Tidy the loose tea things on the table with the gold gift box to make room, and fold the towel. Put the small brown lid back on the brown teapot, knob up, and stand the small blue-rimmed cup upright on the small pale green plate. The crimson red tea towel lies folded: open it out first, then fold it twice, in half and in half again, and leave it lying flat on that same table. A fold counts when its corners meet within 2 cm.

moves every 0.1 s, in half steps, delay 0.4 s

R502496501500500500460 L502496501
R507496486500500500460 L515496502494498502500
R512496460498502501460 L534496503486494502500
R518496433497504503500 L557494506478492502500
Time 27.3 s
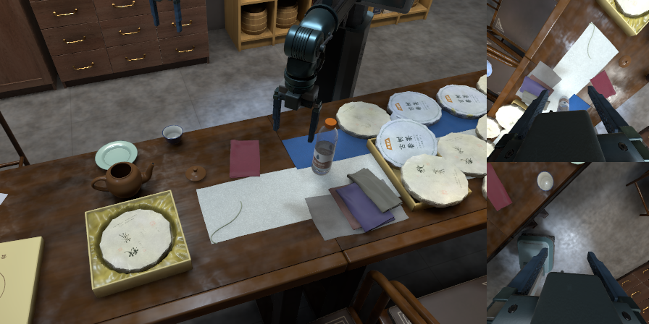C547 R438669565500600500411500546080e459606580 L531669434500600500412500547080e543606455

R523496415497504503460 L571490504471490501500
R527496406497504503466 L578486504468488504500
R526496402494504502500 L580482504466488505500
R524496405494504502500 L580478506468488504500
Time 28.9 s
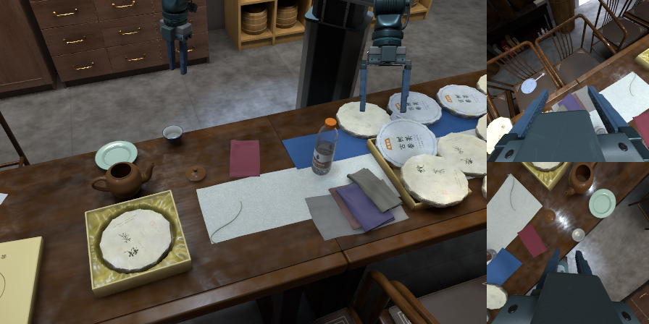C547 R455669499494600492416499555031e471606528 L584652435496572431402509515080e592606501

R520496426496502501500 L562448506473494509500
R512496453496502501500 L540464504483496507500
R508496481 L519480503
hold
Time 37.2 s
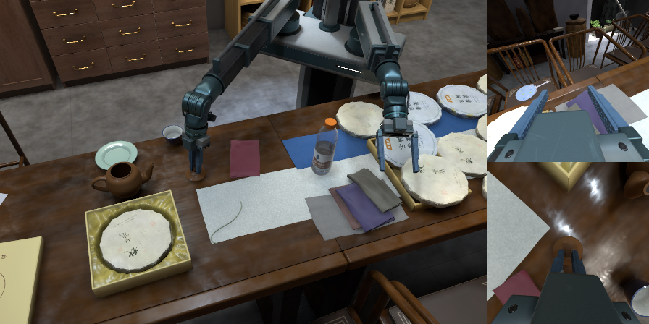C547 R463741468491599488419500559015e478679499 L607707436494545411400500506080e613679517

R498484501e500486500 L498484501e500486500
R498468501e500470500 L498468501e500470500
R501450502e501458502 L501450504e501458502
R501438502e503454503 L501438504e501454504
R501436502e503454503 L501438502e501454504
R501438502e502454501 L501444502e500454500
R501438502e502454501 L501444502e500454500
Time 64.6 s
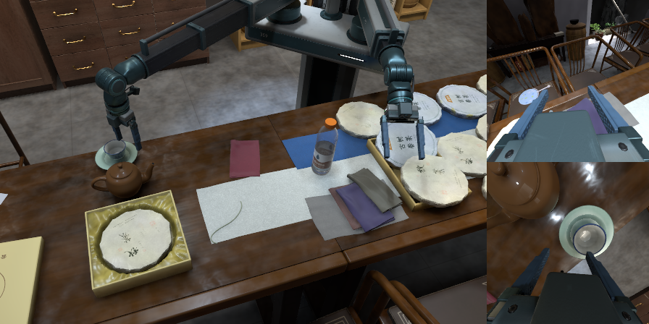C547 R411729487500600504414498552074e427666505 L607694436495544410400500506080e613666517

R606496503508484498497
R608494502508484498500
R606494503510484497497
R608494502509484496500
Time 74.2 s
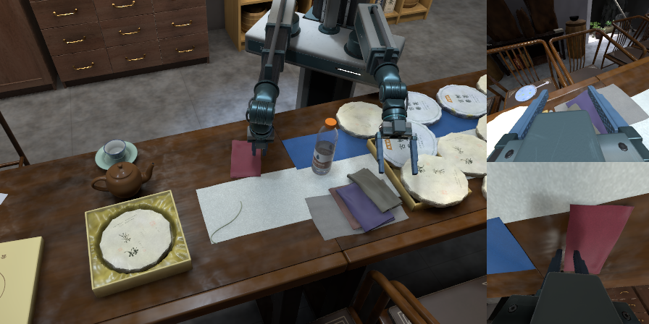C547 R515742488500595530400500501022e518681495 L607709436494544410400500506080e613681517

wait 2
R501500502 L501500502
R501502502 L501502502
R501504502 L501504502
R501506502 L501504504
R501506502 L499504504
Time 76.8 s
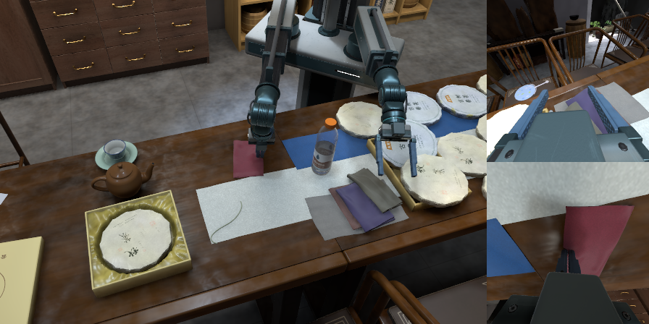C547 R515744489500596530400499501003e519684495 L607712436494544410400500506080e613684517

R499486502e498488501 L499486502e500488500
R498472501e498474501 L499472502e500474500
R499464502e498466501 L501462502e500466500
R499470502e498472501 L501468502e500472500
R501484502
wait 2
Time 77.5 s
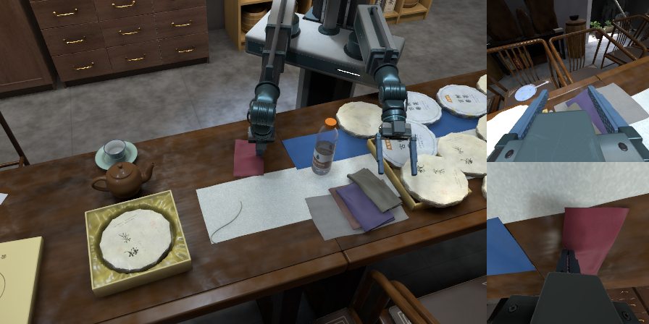C547 R515742488500595530400499501002e518682495 L607709436494544410400500506080e613682517

hold
hold
hold
hold
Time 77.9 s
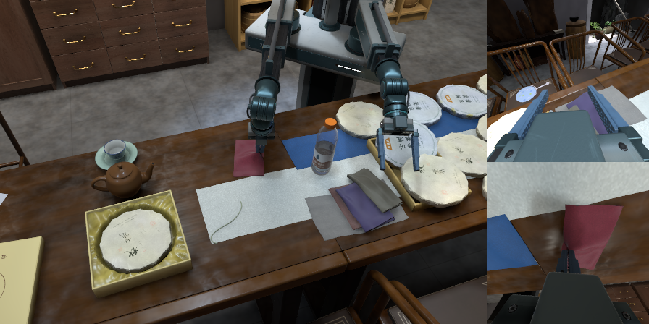C547 R515738488500595530400500501002e518678495 L607706436494544410400500506080e613678517

hold
hold
hold
hold
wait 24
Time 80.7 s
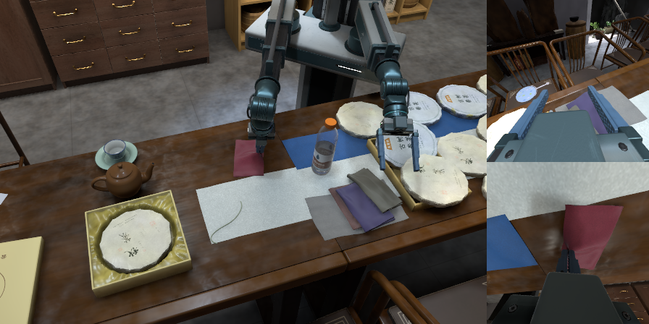C547 R515738488500595530400500501002e518678495 L607706436494544410400500506080e613678517

hold
hold
hold
hold
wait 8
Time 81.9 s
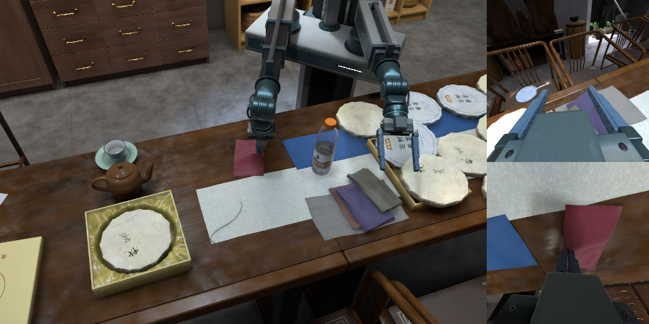C547 R515738488500595530400500501002e518678495 L607706436494544410400500506080e613678517

hold
R478496504
R455496503
R436498502
R428498500
R422498502
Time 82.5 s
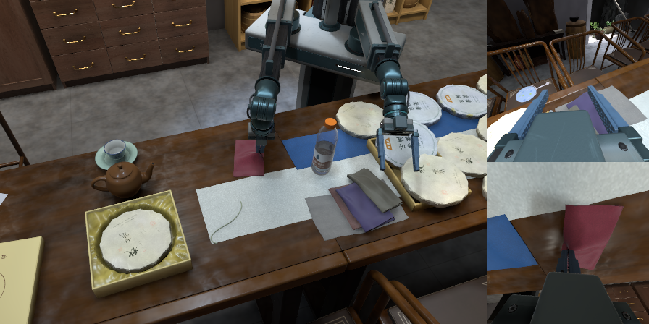C547 R515738488500595530400500501002e518678495 L607706436494544410400500506080e613678517

R420498503
R420498503
R422498502
R422498504
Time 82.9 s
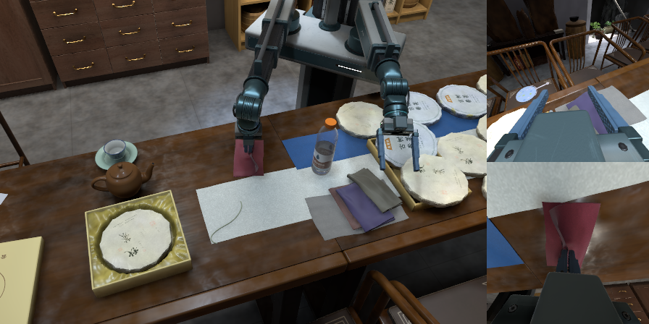C547 R503738489500596530400500501002e508678495 L607706436494544410400500506080e613678517

R424498503
R432498501
R447498502
R469498502
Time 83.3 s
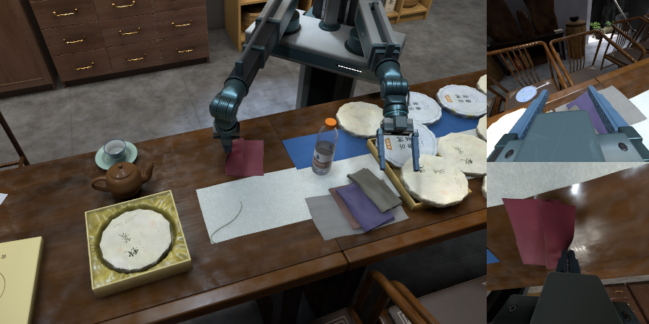C547 R487738489500596530400500501002e494678494 L607706436494544410400500506080e613678517

hold
hold
hold
hold
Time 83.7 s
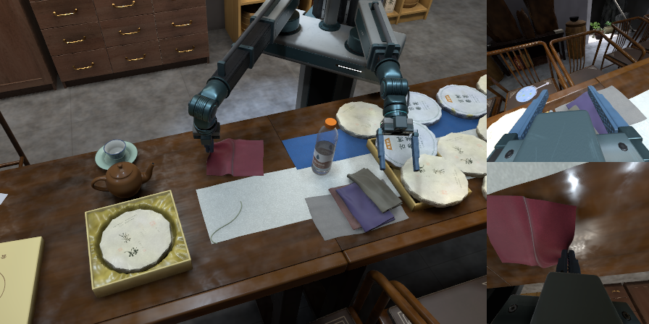C547 R472738489500596529400500501002e481678494 L607706436494544410400500506080e613678517

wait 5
L501498502
R499506502e498510501 L501506502e500510500
R499520502e498522501 L501520502e500522500
R501528502e500530500 L501528502e500530500
R501522502e500526500 L501522502e500526500
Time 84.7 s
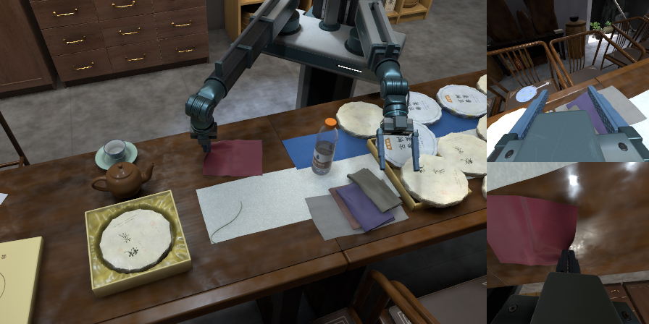C547 R471738489500596529400500501002e480678494 L607706436494544410400500506080e613678517

R501508502 L501508502
hold
hold
hold
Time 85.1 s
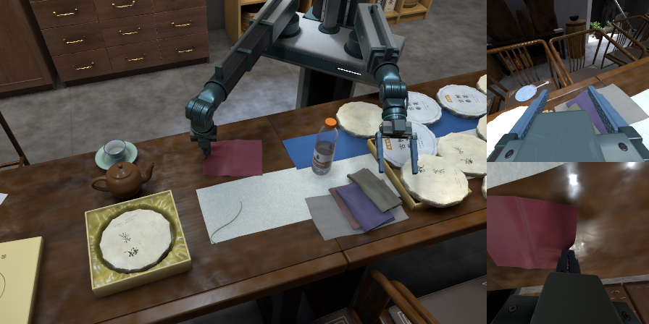C547 R471742489500596530400500501002e480682494 L607710436494544410400500506080e613682517

R500498500500500500516
hold
R501498502
hold
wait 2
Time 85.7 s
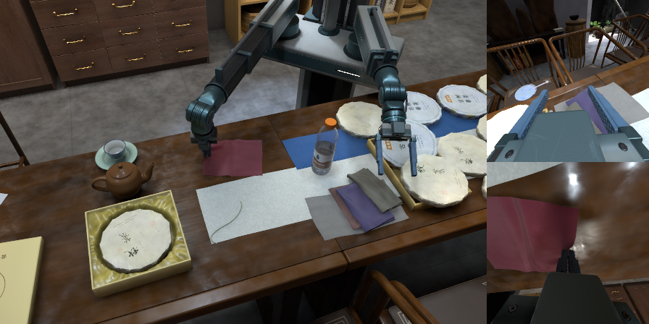C547 R471743489500595530400500501002e480683494 L607711436494544410400500506080e613683517

R496498501500500500505
R485498500
R475498500498500501516
R469498502
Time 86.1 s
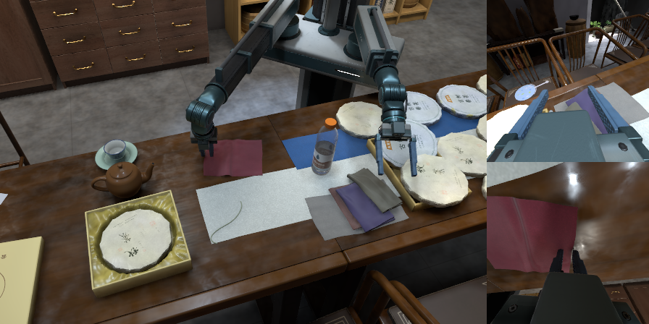C547 R471743489500595530400500501018e480683494 L607711436494544410400500506080e613683517

R471496501500500500513
R478496502
R486496502
R492496502
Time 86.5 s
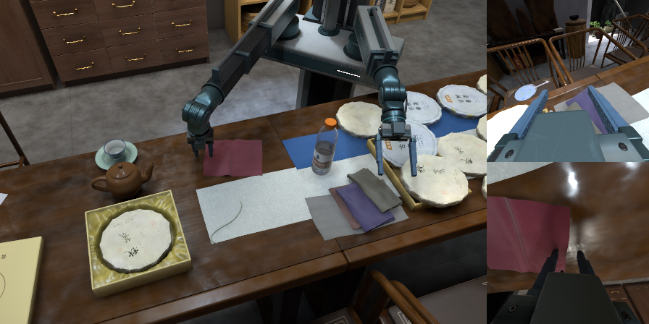C547 R467744489500596529400500501039e478683494 L607711436494544410400500506080e613683517

hold
hold
hold
hold
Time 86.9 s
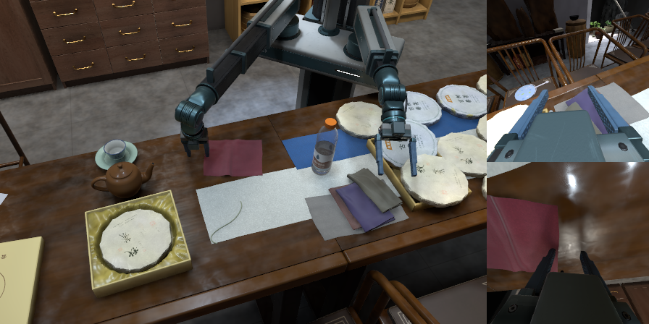C547 R463744489500596530400500501050e473683494 L607711436494544410400500506080e613683517

hold
R501490502e499492502 L501490502e499492498
R501476502e499478502 L501476502e499478498
R501458502e498464501 L501458502e500464500
R501448502e499456498 L501446502e500456500
R501446502e499454498 L501446502e500454500
R501452502e498454501 L501452502e499454498
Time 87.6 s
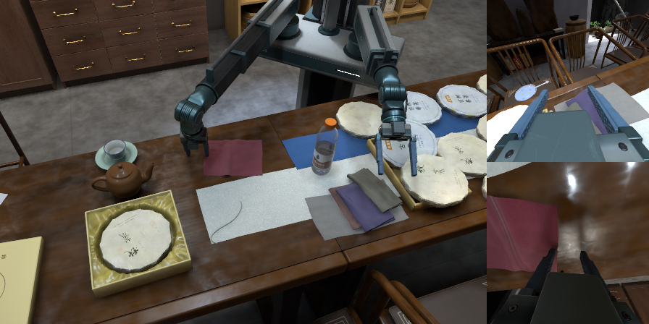C547 R463743489500596530400500501050e473683494 L607710436494544410400500506080e613683517

R501464502e498466501 L501466502e499466498
hold
R500496500
hold
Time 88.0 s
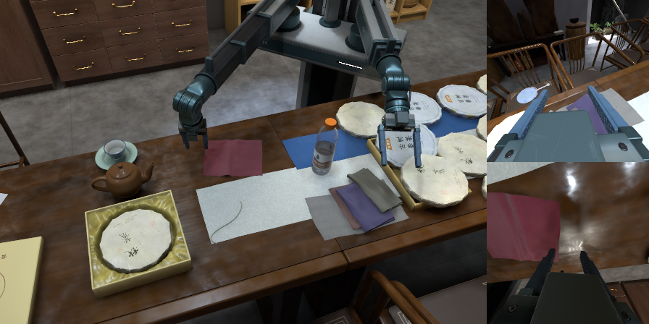C547 R463733489500595530400500501050e473674493 L607701436494544410400500506080e613674518

hold
hold
R527496507499500498471
R548496510
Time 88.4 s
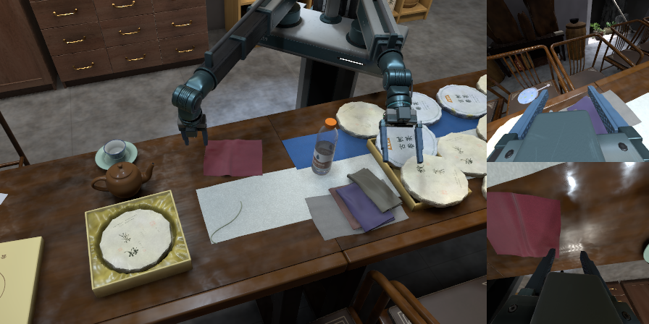C547 R463730489500596529400500501050e473670494 L607698436494544410400500506080e613670517

R541496508 L501496502
R516496504
hold
hold
hold
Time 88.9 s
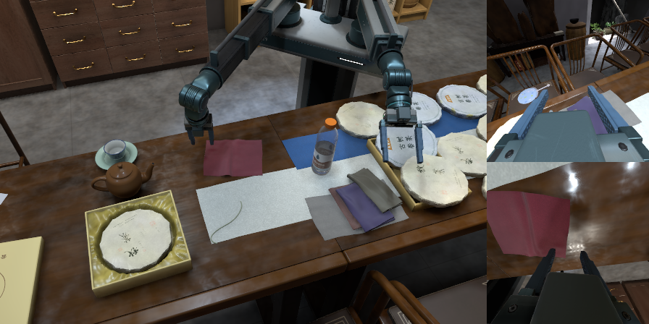C547 R469730490501596529400500501050e477670495 L607698436494544410400500506080e613670517

hold
R501502502 L501502502
R501514502e501518502 L501514502e499518498
R501532502e501532502 L501532502e499532498
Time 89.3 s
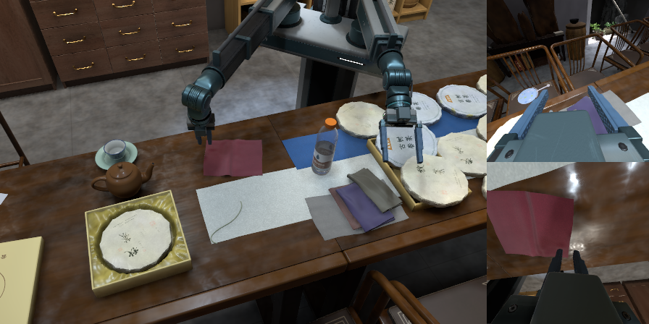C547 R470730490501596529400500501021e479670495 L607698436494544410400500506080e613670517

R501544502e501544502 L501544502e499544498
R501548502e501548502 L501546502e499548498
R501540502e500542500 L501538502e500542500
R500524500e499528498 L501524502e500528500
hold
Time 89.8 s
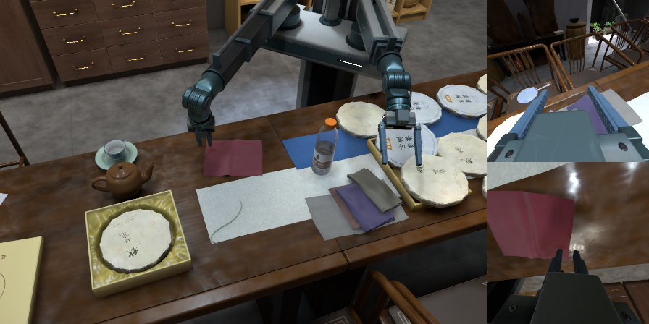C547 R470734490501596529400500501021e479674495 L607701436494544410400500506080e613674517

hold
hold
hold
R501498502
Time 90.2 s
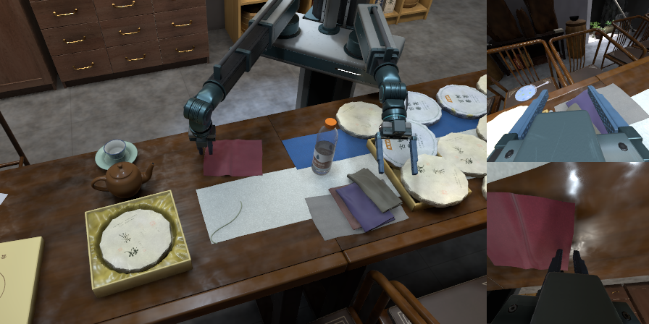C547 R470742490501596529400500501021e479682495 L607710436494544410400500506080e613682517

hold
R501500502 L501500502
R501502502 L501502502
R501504502 L501504502
R501506502 L501504502
R501506502 L501506502
R501506502 L501506502
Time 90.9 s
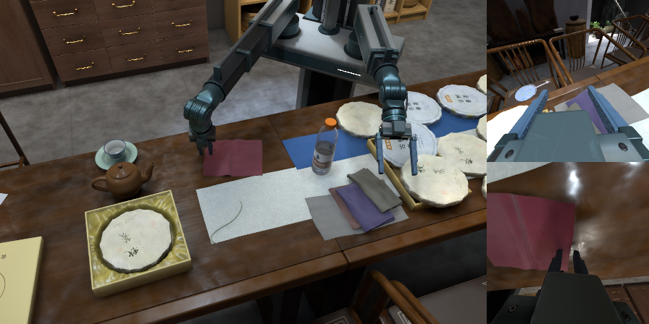C547 R470743490501596529400500501021e479682495 L607710436494544410400500506080e613682517

R499506502 L500506500
R501496502e500498500 L500496500e500498500
hold
R498496501500500500500 L498496501
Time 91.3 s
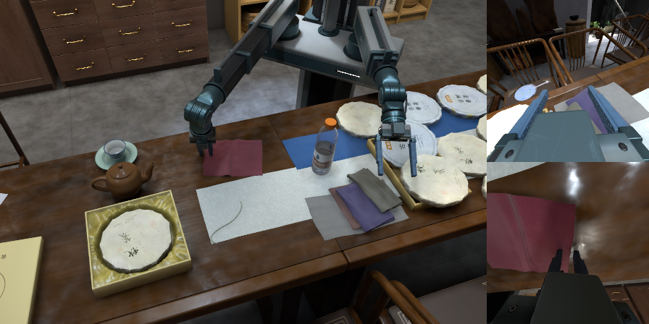C547 R470744490501596529400500501021e479684495 L607712436494544410400500506080e613684517

hold
hold
hold
R500498500500500500479
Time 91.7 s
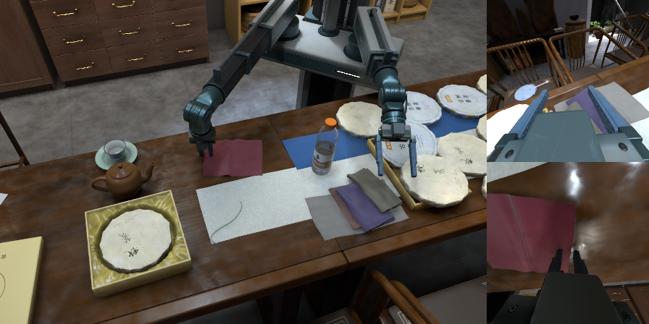C547 R470744490501596529400501501021e479684495 L607712436494544410400500506080e613684517

hold
hold
hold
hold
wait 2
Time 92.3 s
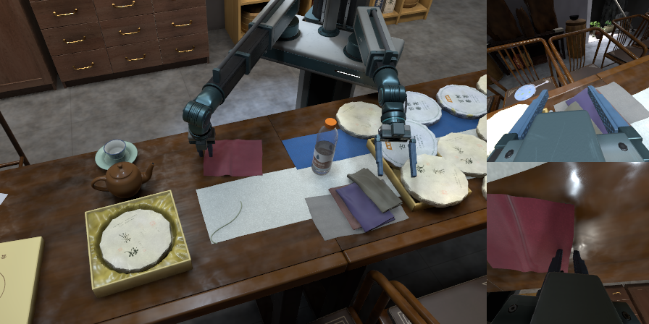C547 R470744490502595530400502501021e478684494 L607712436494544410400500506080e613684517

hold
hold
hold
R498496501 L501494502
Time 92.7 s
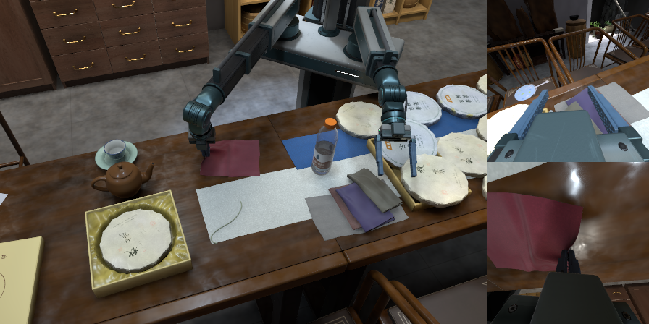C547 R470744490502595530400502501002e478684494 L607712436494544410400500506080e613684517

R498486501e502486501 L501484502e500486500
R500472500e502474501 L501472502e500474500
R501464502e502466501 L501464502e500466500
R501468502e502472501 L501468502e500472500
hold
R501494502
hold
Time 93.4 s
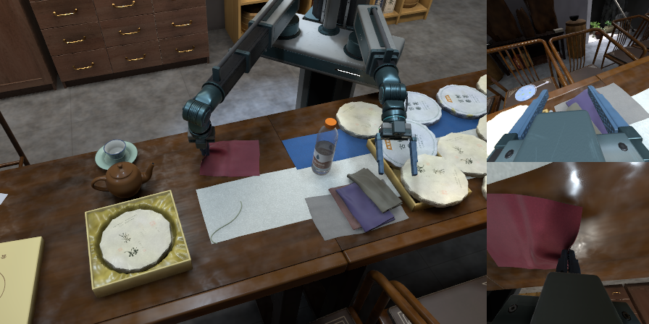C547 R470742490502595530400501501002e478682494 L607710436494544410400500506080e613682517

hold
R502496501
R519496501
R540496502 L501496502
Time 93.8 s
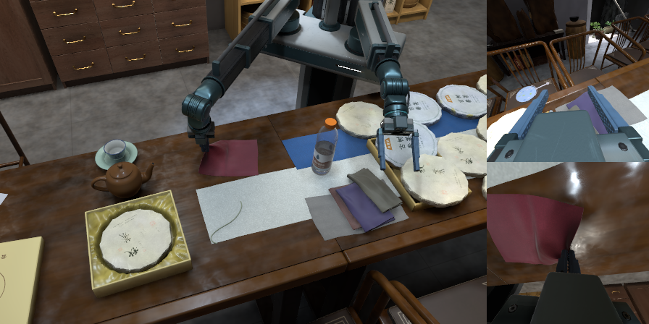C547 R470738490502595530400501501002e478678494 L607706436494544410400500506080e613678517

R559496503
R567496503
R573496501
R573496501
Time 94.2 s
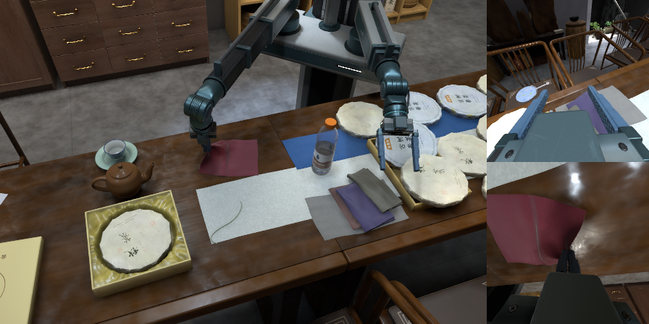C547 R473738490502595530400501501002e479678494 L607706436494544410400500506080e613678517

R573496501
R573496501
R573496501
R571496502
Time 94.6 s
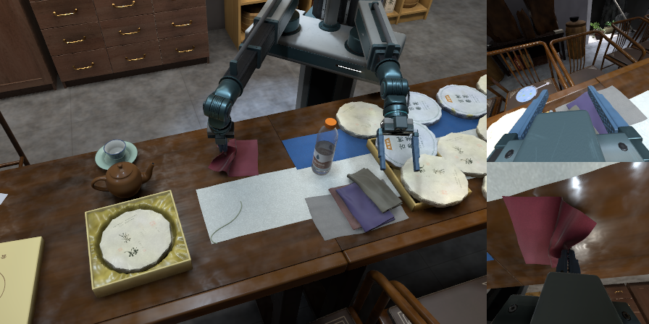C547 R487738490501595530400501501002e491678495 L607706436494544410400500506080e613678517

R565496502
R550496501
R527496501
R509498502
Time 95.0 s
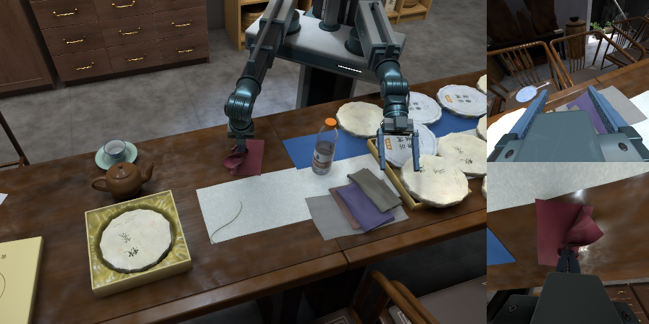C547 R502738490501595530400501501002e505678496 L607706436494544410400500506080e613678517

hold
hold
hold
hold
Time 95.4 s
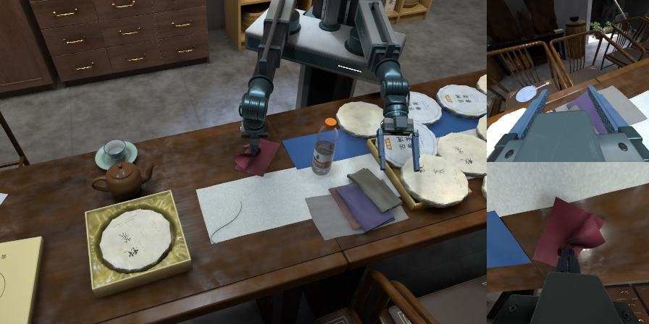C547 R510738490501595530400501501002e514678496 L608706436494544410400500506080e613678517

R499498504
hold
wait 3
R510498499501510502500
R520498497499520502500
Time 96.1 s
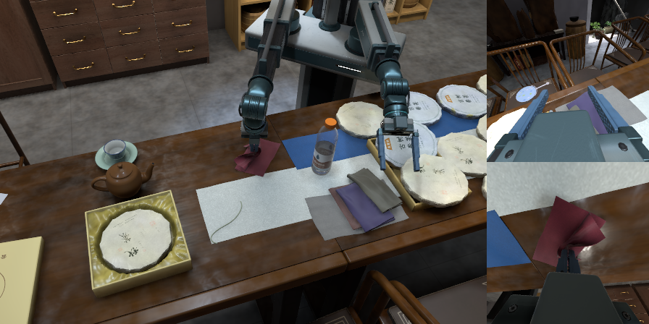C547 R510738490502596530400501501002e513678496 L608706436494544410400500506080e613678517

R530498496498528501500
R534498495500532500500
R536498495500534500500
R535498493500534500500
R530496494500530500500
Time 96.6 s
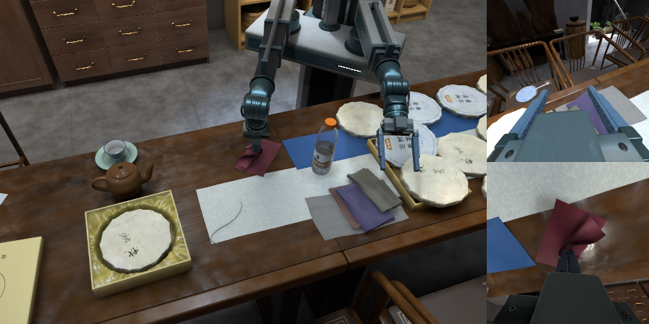C547 R513738489503596529401500510002e515678496 L608706436494544410400500506080e613678517

R524496496500524500500
R515496500500514500500
R505496503500506500500
R501498502
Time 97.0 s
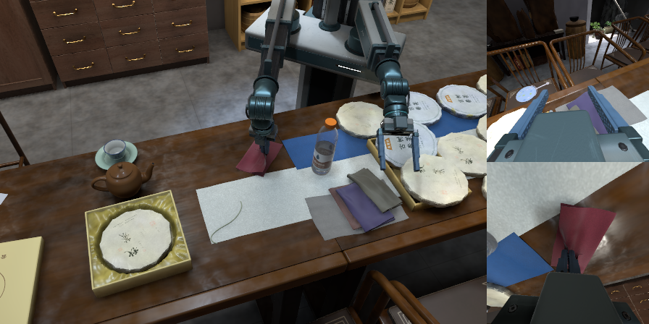C547 R520738488510596527406500534002e517678495 L607706436494544410400500506080e613678517

hold
hold
hold
hold
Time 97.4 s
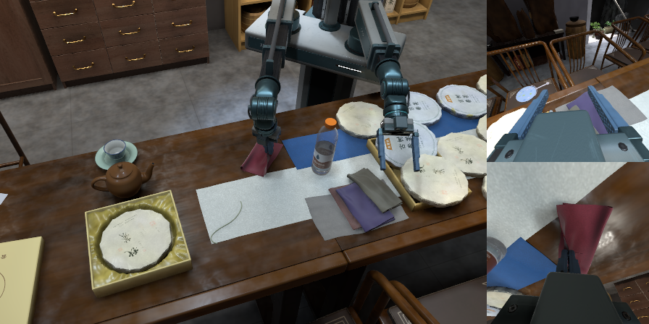C547 R523738487512596527409500542002e519678495 L608706436494544410400500506080e613678517

R499506502e500510500 L499506502e500510500
R499520502e500522500 L499518502e500522500
R501528502e500530500 L501528502e500530500
R501522502e500524500 L501522502e500524500
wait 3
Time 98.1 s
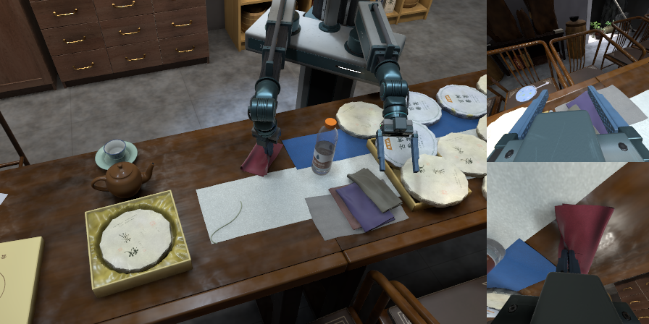C547 R523740487512596527409500542002e519680495 L607708436494544410400500506080e613680517

hold
hold
R508498498
R513498494
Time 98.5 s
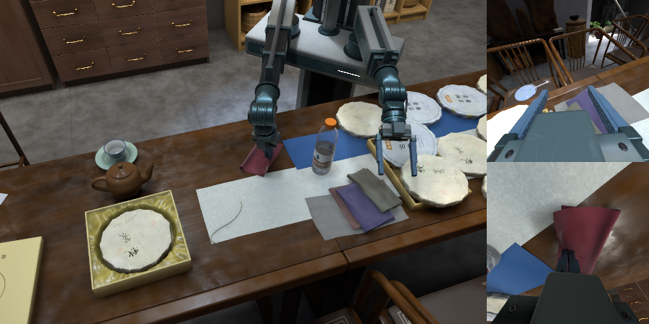C547 R523743487512596527409500542002e519683495 L607711436494544410400500506080e613683517

R511498495
R504498499500500500516
hold
hold
hold
